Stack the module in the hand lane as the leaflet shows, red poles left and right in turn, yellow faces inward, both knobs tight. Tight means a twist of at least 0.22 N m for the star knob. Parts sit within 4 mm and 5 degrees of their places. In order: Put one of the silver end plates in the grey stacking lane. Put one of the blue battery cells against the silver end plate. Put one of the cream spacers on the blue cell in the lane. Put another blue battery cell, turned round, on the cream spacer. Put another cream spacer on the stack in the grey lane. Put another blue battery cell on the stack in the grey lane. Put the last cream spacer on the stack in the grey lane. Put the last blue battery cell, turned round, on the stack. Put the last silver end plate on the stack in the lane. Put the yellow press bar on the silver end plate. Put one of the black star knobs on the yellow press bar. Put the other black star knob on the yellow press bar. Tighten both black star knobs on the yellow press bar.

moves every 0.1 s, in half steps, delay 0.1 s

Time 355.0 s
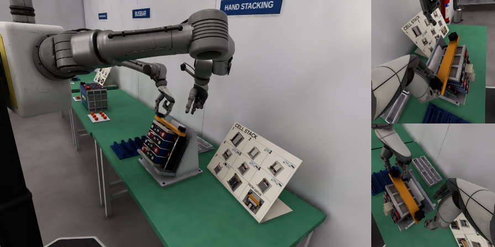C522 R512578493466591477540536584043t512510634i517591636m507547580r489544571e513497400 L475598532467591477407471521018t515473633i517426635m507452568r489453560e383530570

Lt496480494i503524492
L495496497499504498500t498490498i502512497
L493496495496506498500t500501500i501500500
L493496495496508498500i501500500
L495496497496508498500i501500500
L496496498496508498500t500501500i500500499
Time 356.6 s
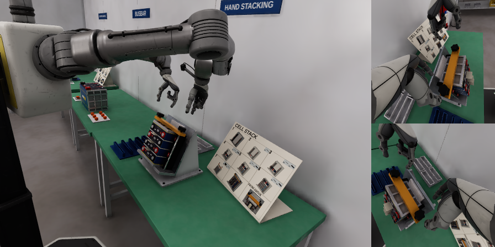C522 R512579493466591477540536584043t512510634i517591636m507547580r489544571e513497400 L480582535467591476407472524042t512489633i517409635m507453579r489457571e386522568

L500486503m500500501e508492494
Le506500495
hold
Rt500498500 Lt500501500
R493506498499500498500t500502500i499497500 L495506497499506498500t501497501i500504500
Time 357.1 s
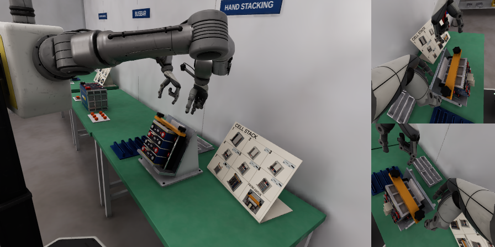C522 R512579493466591477540536584043t512510634i517591636m507547580r489544571e513497400 L481578536466591476407472523042t512489633i517409635m507453580r489457571e387519567

R488522494t501505500i500496500 L492522493498514497500i500505500
R480540490499502498500t502509500 L486542488493520495500i500505500
R476554486499504498500t500503500i500496500 L478556484492524493500i499505500
R474558483499504498500t500501500i500495500 L475560484492524493500t500499500i500504500
R476552486499504498500t500501500 L475554484492520493500
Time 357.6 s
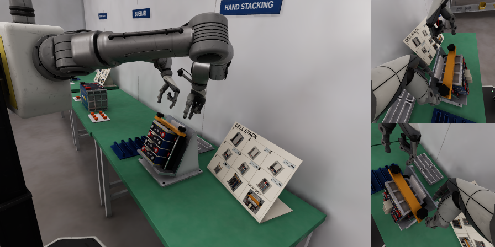C522 R509586491466591477541537583035t513516634i516587636m507547580r489544571e514499400 L480586534466591477410476536036t513486634i516415635m507453580r489457571e387526567

R479542489 L479544486493516495500t500499500
R483532491t500502500 L483532491496510498500t500498500
R487522493i500496499e503504510 L488520494497506500500t501497500
R491512495t500507499i501490498m500500498r500500498e503502513 L492512496t500500499
R494504499t500501500i500501500m499500500r500500501 L493506498t500494499i500507499m500500499r500500499
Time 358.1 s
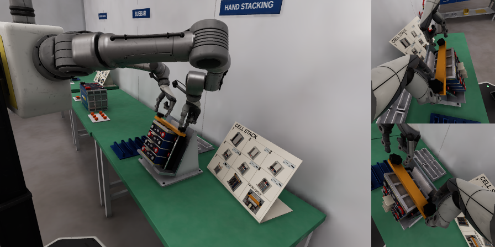C522 R505597488466591477543537582031t513517634i516582636m507547580r489544571e514502401 L475597531466591477414480548032t513484634i516417635m507453580r489457571e385535567

Rm500500501r500500501 Lt500499500i499500500m499500500r500499500
Lt500496500i500503500
L497496500t500501500i500496500r500500501
hold
Lt500501500i500497500
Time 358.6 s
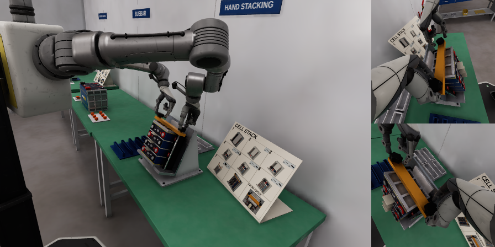C522 R505598488467591477543537583030t513519634i516583636m507547581r489544571e514502402 L475598531466591477415481548028t514480634i516420635m506453580r489456571e385535567

hold
L496498501
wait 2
Rt500501500 L497498500
Rt501504500i500496500 Lt501496500i500503500
Rt501505500i500495500 L498498497t501495500i500505500
Ri500495500
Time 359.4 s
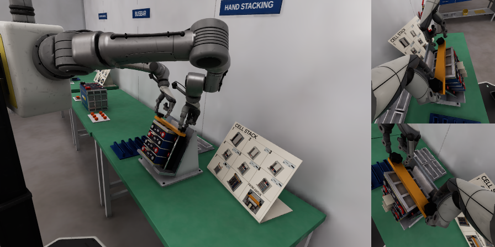C522 R505598488467591477543537583029t514520634i516582636m507547581r489544571e514502402 L475598531466591477415481548029t513481634i517417635m506453580r489457572e385535567

Rt501504500i500495500 Lt501497500i500504500
Rt501503500i500495500 L496498498t500502500i500504500
Rt501503500i500495500 Li500504500
Ri500496499 Li500504500
Rt501512498i501487497m500500497r500500498 Li499504500
Rt502521495i503479494r500500497 Li499504500
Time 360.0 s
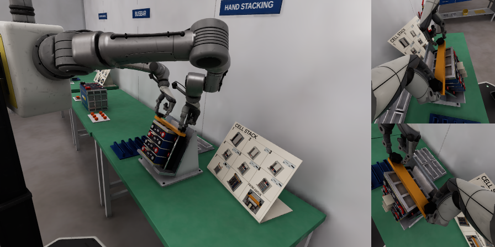C522 R505598488467591477543537583021t514525634i517576636m507547581r489544571e514502402 L475598531466591477415481548024t514479634i517425635m506453580r489457572e385535567

Rt502524493i503476493m500500496r500500497 Li499505500
Rt502525493i503475492m500500497r500500497 Lt500497500i500503499
R496496498499504498500t502524493m500500497r500500497 L496498501499502498500t501489498i502510497m500499498r500500498
R496496498495514497500t502524493m500500497r500500497 L496498501496512495500t502481496i503518494m501500496r500500497
R496496498491524495500t502524493m500500497r500500497 L494498499492522493500t502476494i504523492r500500497
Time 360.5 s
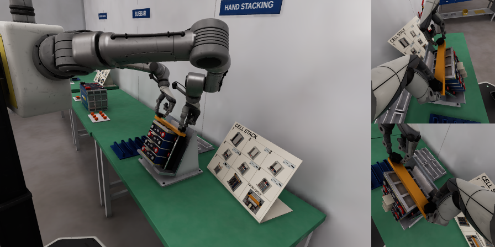C522 R505598488467591477543537582018t515526634i516574635m507547575r489544567e514502402 L475598531466591477415481549021t514478634i516427635m506453580r489457571e385536567

R496496501489528493500t502524493m500500497r500501497 L496496498488528491500t502478495m500500497r500500497
R496496501490530490500t502524493m500500497r500501497 L496496498488530491500t501478495i503523493m500500497r500500497
R497496500492522493500t502524493m500500497r500501497 L496498498491522495500t502478494i503523492m500500497r500500497
R498498497495512497500t501524493m500500497r500501498 L496498498496514498500t501479494i503524492m500500497r500500497
R498498497496506498500t501524493m500501497r500501498 Lt502479495m500500497r500499497
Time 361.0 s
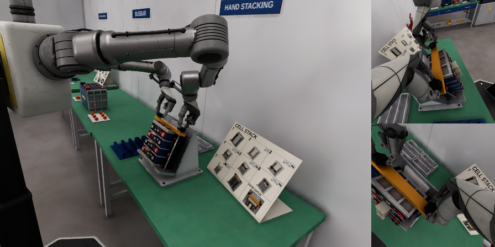C522 R504598488466591477561539568018t515527634i517574635m507547571r489545562e515499406 L475598531467591476426490566018t514475634i516428635m507453574r489456566e388539563

Rt502524493r500501499 Lt501479495m500500497r500499497
Rt502524493m500501499r500501499 L497498500t501479495m500500497r500499497
Rt502524493 L497498500499502498500t501479494m500499497
Rt501524493 Lt501479494r500499498
Rt501518495i502482495 Lt502475493i505527490
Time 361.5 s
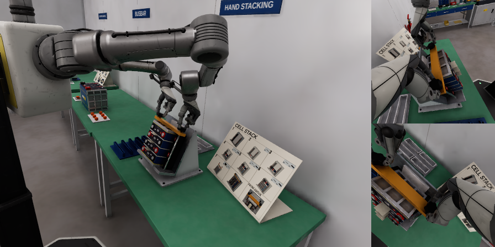C522 R504598488466591477563540567018t515527634i517574635m507548568r489546560e515499406 L475598531466591477427491568018t514475634i516428635m507453569r489455562e388539563

R498496497499504498500t500506499i500494499 Lt502473492i505529489m500499499r500498499
R499496498498506497500t500499500i500501500 Lt502472492i505530489
R499496498496508498500 Lt502472491
R497496500496508498500t500499500 Lt502472491
Rt500499500i500500499 Lt502472491
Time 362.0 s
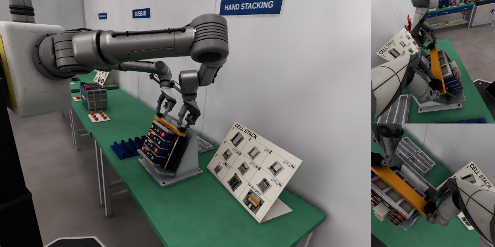C522 R505598488467591477565540564021t514525634i517576636m507548568r489546560e515499407 L475598531467591477427491568019t514475634i516428635m507451568r489453560e388539563

R497496500499504498500t500497500i500502500 Lt502472491
R501486502503494500500t499494500i500506500m500499504r500499503 Lt502472491i506530488
R505474506508480504500t499491500i500510500m500499506r500499506 Lt502472491
R513456510511472507500t498490500i499511500m500500506r500499506 L496498498498508497500t502472492
R518442514511472507500t499491500i500509500m500500507r500499506 L499498498495514497500t503471491
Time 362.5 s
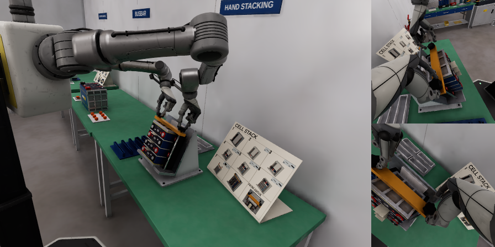C522 R505595489467591477563540567029t513520634i517582635m507547571r489545563e514498406 L475598531467591476427491568016t515474633i532434635m507451567r489453560e388539563

R524434517511472507500i500505500m500500506r500499505 L500500500493518495500t502472491i487516493
R524438517511474507500i500502500m500499505r500498504 L500500500493516495500t502472491
R517450512508480507500 L501500502495512497500t502472491i489518492
R513464510505486506500 L506504508499508498500t502472491i497523489
R509482508502492503500r500500501 Lt502472491i500525489
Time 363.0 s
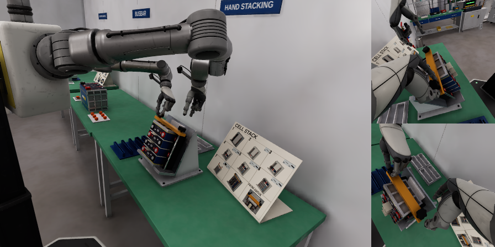C522 R510580492467592477544536582042t512511634i516591635m507547580r489543571e513497401 L474597530467591476436497577016t515474634i521433635m507451567r489453560e391540560

Lt502471491
Lt503471491i503524490
L508506514t503471491
Lt503471491
Lt503471491
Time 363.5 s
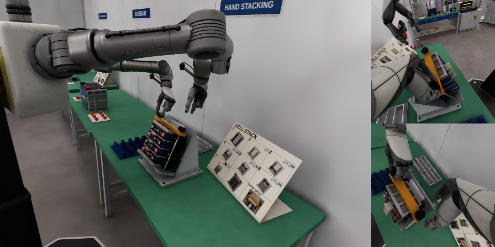C522 R511578493467591477540536584042t512511634i516591635m507547580r489543571e513497401 L474597529466591477438496578017t514475634i518433634m507451567r489453560e392540559

R502502503 Lt502471491
R505504503 Lt503471491
R505504506 Lt503471491
Lt503471491
Lt503471491
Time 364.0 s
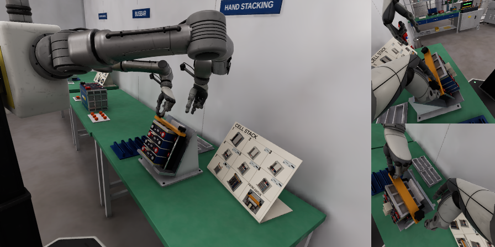C522 R512578493467591477540536584042t512511634i516591635m507547580r489543571e514498401 L474597529466591477437496578017t514475634i518433634m507451567r489453560e392540559

R501500502 Lt503471491
L501500502500500500500t503471491
Lt503471491
L502502503t502471491
Lt502471491
Lt502471491
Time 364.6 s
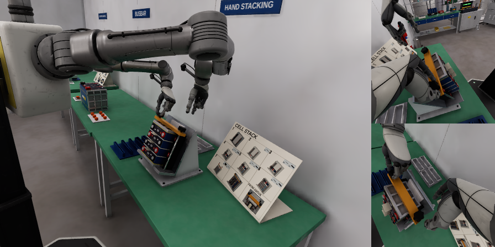C522 R512579494467591477540536584042t512511634i516591635m507547580r489543571e514498401 L474597529465591476437496578017t514475634i518434634m507451567r489453560e392540560

L497498500500500500500t502471491
Lt502471491
Lt502471491
Lt503471491
Lt503471491
